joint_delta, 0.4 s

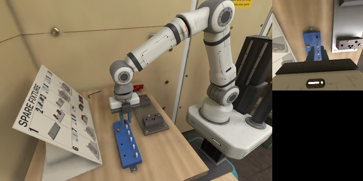R joints 8 23 97 0 60 91, 582 -71 67, -1 0 -100, -99 16 1, 20. Torso joints 399. Camera 722 318 473, -38 -76 -53, -89 46 -2

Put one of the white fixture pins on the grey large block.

R500514518500468500500
